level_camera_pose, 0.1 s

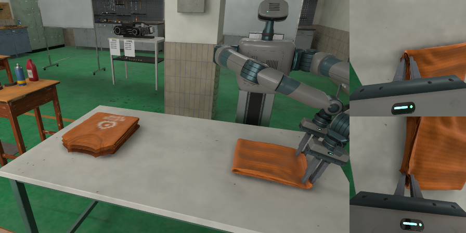R 588 608 944, -24 97 6, -93 -25 27, 15. L 526 607 755, -24 97 7, -93 -24 27, 14. Base. Camera 627, 1 41 91, 100 -1 0
R647652486476597506407475527015 L631652439476597507407476527014 B500500500

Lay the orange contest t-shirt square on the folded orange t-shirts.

R646653486476597507407475527008 L631653439477597507407476527007
